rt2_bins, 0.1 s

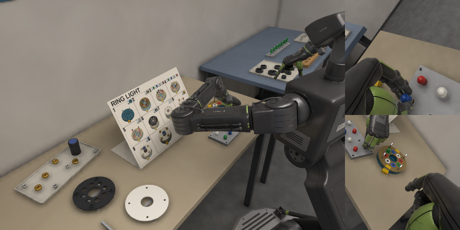R 328 -231 1039, 0 2 -100, 71 71 1, 72, tips 15 -12 123, 15 105 124, 7 44 75, -10 40 66, -21 39 60. L 389 65 885, 0 0 -100, 17 99 0, 8, tips 15 -35 125, 24 -57 126, 6 -58 126, -10 -40 58, -21 -40 52. Base. Camera -368 868 1614, 71 -44 -55, -54 -84 -2

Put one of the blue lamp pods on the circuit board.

0 128 128 128 128 128 128 65 128 128 128 128 128 128 128 128 128 128 128 128 128 128 128 129 128 135 128 128 128 255 128 128 128 128 128 128 128 128 128 128 128 128 128 128 128 128 128 128
